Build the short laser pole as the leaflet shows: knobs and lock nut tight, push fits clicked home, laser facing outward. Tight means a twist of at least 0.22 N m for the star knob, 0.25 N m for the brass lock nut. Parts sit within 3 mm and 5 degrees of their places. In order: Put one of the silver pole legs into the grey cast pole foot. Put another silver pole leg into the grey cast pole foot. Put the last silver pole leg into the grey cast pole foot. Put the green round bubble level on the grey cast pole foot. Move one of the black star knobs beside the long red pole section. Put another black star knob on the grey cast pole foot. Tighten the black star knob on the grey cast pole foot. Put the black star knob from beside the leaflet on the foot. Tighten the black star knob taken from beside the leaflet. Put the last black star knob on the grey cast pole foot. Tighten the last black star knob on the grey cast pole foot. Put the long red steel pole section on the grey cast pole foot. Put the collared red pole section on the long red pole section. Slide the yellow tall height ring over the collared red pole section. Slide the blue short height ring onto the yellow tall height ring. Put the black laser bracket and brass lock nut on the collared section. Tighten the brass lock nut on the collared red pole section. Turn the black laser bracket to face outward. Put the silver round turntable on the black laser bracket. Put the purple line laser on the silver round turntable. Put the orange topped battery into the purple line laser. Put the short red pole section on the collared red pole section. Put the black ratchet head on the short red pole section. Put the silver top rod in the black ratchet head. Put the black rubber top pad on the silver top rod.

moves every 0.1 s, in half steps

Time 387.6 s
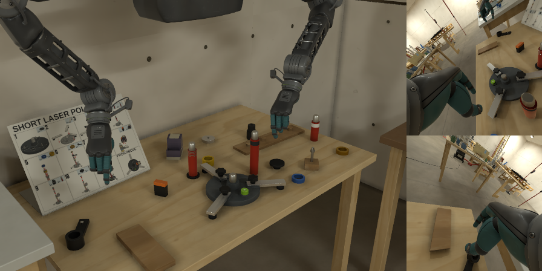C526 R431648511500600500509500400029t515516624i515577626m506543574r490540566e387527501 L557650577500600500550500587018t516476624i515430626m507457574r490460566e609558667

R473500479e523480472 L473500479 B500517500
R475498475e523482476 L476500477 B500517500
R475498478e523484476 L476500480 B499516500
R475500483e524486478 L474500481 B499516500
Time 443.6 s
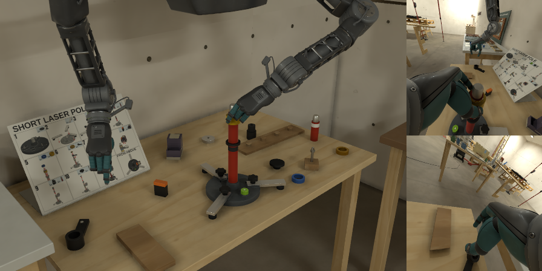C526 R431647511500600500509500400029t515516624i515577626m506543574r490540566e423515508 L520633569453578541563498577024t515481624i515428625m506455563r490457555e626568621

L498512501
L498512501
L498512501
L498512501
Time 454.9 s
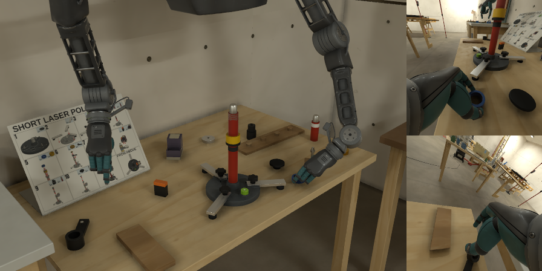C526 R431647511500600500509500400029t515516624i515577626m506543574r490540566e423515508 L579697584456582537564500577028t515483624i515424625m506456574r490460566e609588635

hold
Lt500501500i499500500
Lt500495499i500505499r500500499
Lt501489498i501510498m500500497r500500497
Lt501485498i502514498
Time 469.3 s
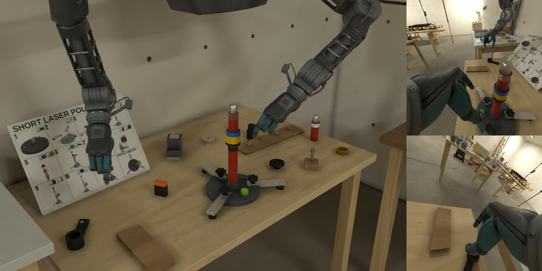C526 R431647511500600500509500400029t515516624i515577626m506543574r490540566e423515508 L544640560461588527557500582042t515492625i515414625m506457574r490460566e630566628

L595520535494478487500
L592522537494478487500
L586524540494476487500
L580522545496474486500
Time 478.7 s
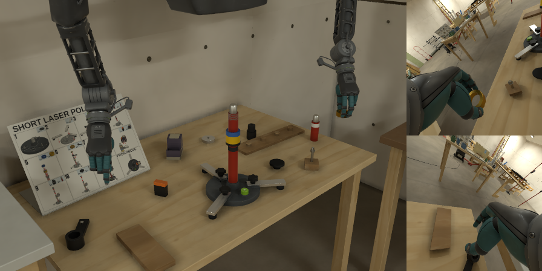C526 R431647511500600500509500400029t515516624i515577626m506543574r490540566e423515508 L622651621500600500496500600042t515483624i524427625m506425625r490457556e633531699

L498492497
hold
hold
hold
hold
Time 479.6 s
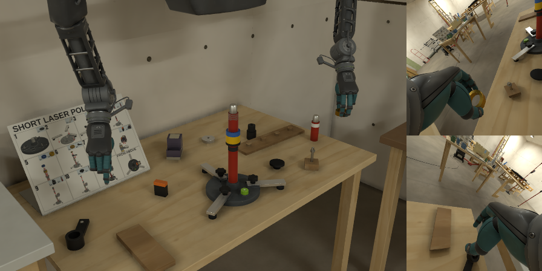C526 R431647511500600500509500400029t515516624i515577626m506543574r490540566e422515508 L621650620500600500498500600042t515483624i524427625m506425625r490457556e632530699

R512500509 B500493500
R514500510 L500498500 B500492500
R511500510 B500491500
R515500512 B500490500
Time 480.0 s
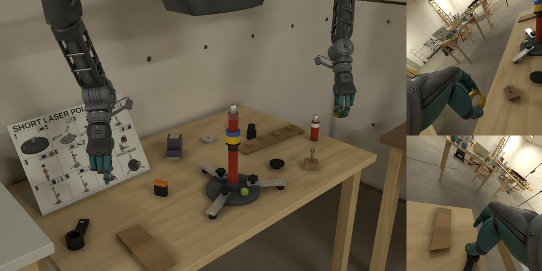C526 R431648511500600500509500400029t515516624i515577626m506543574r490540566e418516506 L618650618500600500498500600042t515483624i524427625m506425625r490457556e630530697

R517500516 B501489500
R519500516 B501488500
R521500515 B500487500
R520500521 B500486501
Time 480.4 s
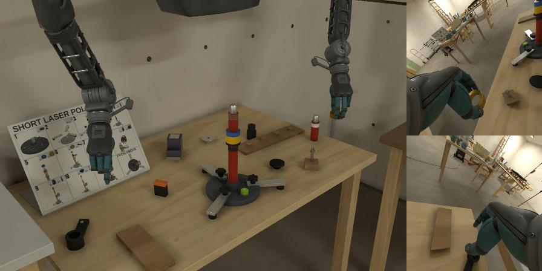C526 R431648511500600500509500400029t515516624i515577626m506543574r490540566e412517505 L614650615500600500498500600042t515483624i524427625m506425625r490457556e626530693

R522500520 B500485501
R525500517 B500485500
R524500520 B501484500
R524500520 B501484500
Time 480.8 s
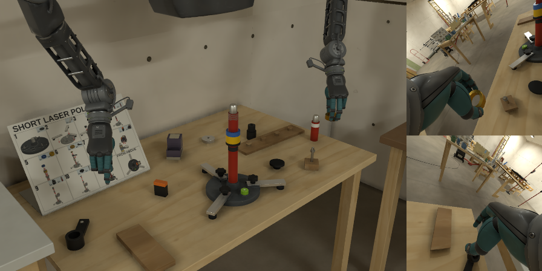C526 R431648511500600500509500400029t515516624i515577626m506543574r490540566e404520503 L609650610500600500498500600042t515483624i524427625m506425625r490457556e621530689

R524500520 B500484500
R525500525 B500483500
R526500524 B501483500
R526500519 B501483500
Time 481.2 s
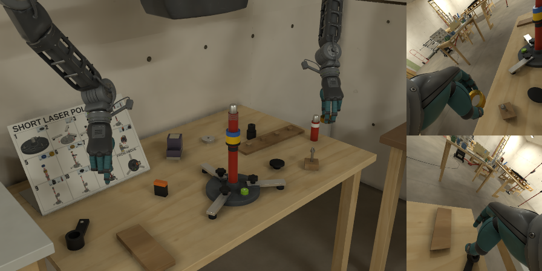C526 R431647510500600500509500400029t515516624i515577626m506543574r490540566e394523502 L603650605500600500498500600042t515483624i524427625m506425625r490457556e615530684

R525500522 B500484500
R524500523 B500484501
R524500520 B500484501
R525500517 Lt503479496 B500484500
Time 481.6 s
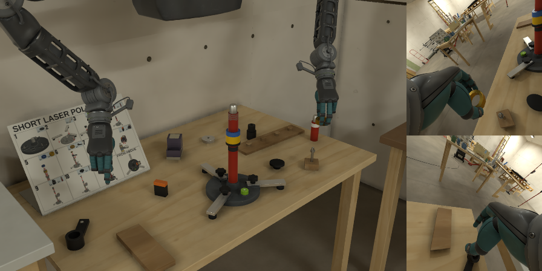C526 R431647511500600500509500400029t515516624i515577626m506543574r490540566e384528504 L598650601500600500498500600042t515483624i524427625m506425625r490457556e609530680

R522500520 B501485500
R523500518e479520534 B501486500
R522500517e480520536 B500487500
R517500520 B500487500
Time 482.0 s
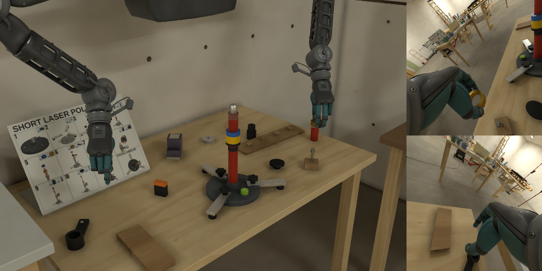C526 R431648511500600500509500400029t515516624i515577626m506543574r490540566e375532507 L593650597500600500498500600042t517483624i524427625m506426625r490457556e605530676

R517500516 B500488500
R518500510 B500489500
R514500515 B500491500
R513500513 B500492500
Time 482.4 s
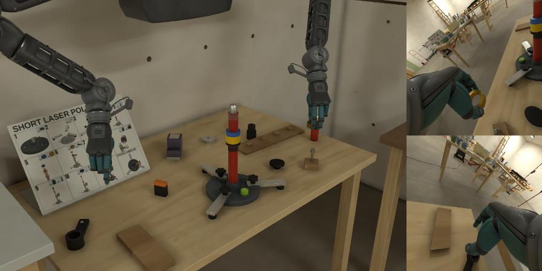C526 R431647511500600500509500400029t515516624i515577626m506543574r490540566e369536509 L589650594500600500498500600042t517483624i524427625m506426625r490457556e601530673

R512500509 B501493500
R510500505 B501494500
R508500505 B500495500
R504500507 Lt500479496 B499497500
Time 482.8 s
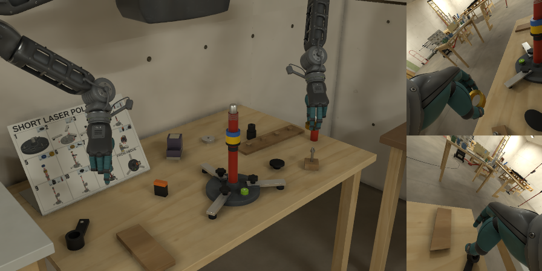C526 R431647511500600500509500400029t515516624i515577626m506543574r490540566e366538510 L588650592500600500498500600042t517483624i524427625m506426625r490457556e599530671

B500498500
hold
hold
hold
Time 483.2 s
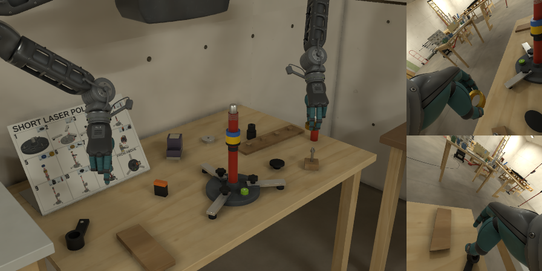C526 R431647510500600500509500400029t515516624i515577626m506543574r490540566e366538510 L587650592500600500498500600042t516483624i524427625m506426625r490457556e599530670

hold
hold
hold
Rt500496501i501506501m500500507
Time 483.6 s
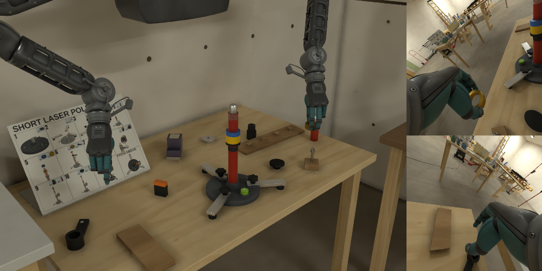C526 R431647510500600500509500400029t514516624i515577626m506543574r490540566e366538510 L587650592500600500498500600042t516483624i524427625m506426625r490457556e599530670

Rt500487501i503515501m499505525
Rt500478500i507523499m499530544
Rt501477498i506521498m500552541
Ri505513498m501551523
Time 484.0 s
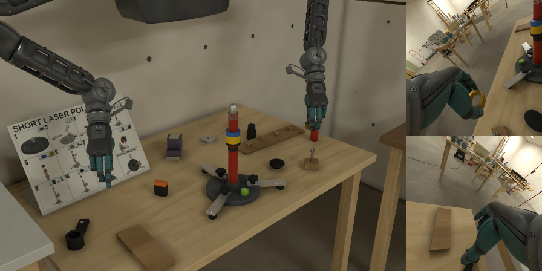C526 R431647510500600500509500400085t515492624i522603625m505582624r490540566e366538510 L587650592500600500498500600042t516483624i524427625m506426625r490457556e599530670

Rm502535505
Rm501516500
Rt500499500
hold
hold
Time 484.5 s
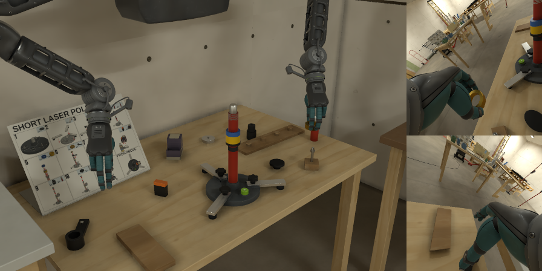C526 R431647510500600500509500400096t515488623i523605624m506606625r490540566e366538510 L587650592500600500498500600042t516483624i524427625m506426625r490457556e599530670

R502504499499492503500t500511501i500492501m500492500e504500491
R502508499499482506500t500512501i500488501m500488500e510502482
R503514498498474508500t500514501i500487500m500488500e513502475
R503516498499468510500i500490500m500489500e512502478
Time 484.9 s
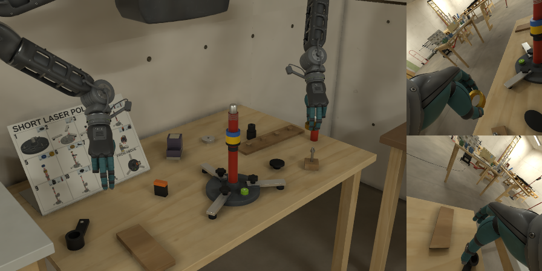C526 R431649510496600499521500402080t515499624i523593626m506595625r490540566e368539507 L587650592500600500498500600042t516483624i524427625m506426625r490457556e599530670

R504518495500464512500t500506500i500496500m500495500
R505518497500464512500t500501498i500497500m500496500
R505516497500464512500t500501498m500498500
R505518497503466512500t500499500i500497500m500496500
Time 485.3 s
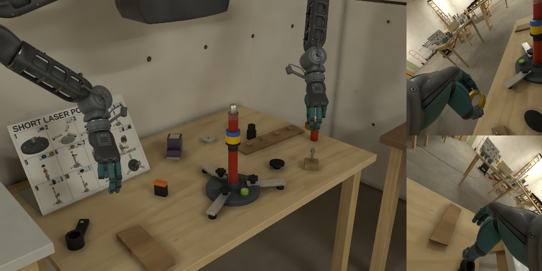C526 R432653509488599497546503411068t515505624i523587625m506588625r490540566e369539505 L587650592500600500498500600042t516483624i524427625m506426625r490457556e599530670

R504518495503466512500t499500500i501500500m500499500
R504518495503464512500t500501500
R504518495505464511500i500501500
R504518495505466511500t500501500
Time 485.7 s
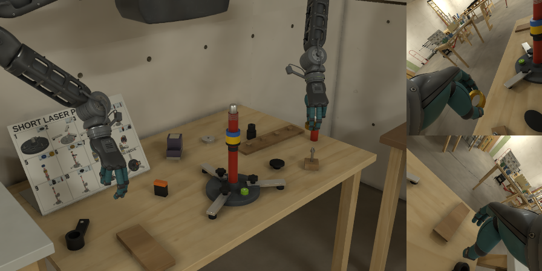C526 R433657508479598495568510427066t515506625i524587625m506587625r490540566e370539503 L587650592500600500498500600042t516483624i524427625m506426625r490457556e599530670

R504518495506466513500
R505518497506466513500
R504518495507466512500
R504518495508466514500
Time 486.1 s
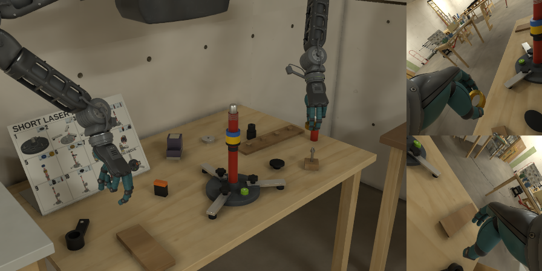C526 R433661507472596493583520447066t515506625i523587625m506587625r490540566e371540502 L587650592500600500498500600042t516483624i524427625m506426625r490457556e599530670

R502516496508468514500
R501516497510468513500
R498516497512466511500
R495516496512466511500
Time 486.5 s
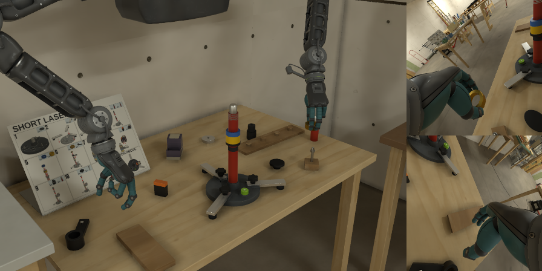C526 R433665507464593492590532472066t515506625i523587625m506587625r490540566e373541500 L587650592500600500498500600042t516483624i524427625m506426625r490457556e599530670

R489514497512466509500
R485512498516466507500
R481510496517466508500
R481510496516468507500
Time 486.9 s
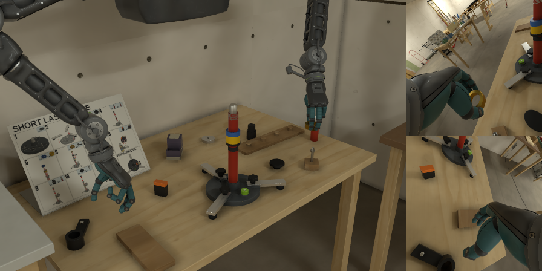C526 R430667506460591492592540499066t515506625i523587625m506587625r490540566e375541497 L587650592500600500498500600042t516483624i524427625m506426625r490457556e599530670

R479510497518468506500
R480510498516468507500
R489506497509480504500
hold
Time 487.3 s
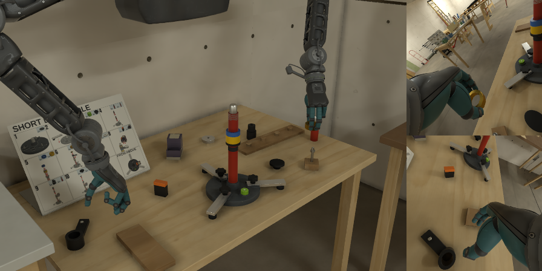C526 R426669505459591493588542522066t515506625i523587625m506587625r490540566e376540495 L587650592500600500498500600042t516483624i524427625m506426625r490457556e599530670

hold
hold
R490504499508486505500
R480510498516472507500
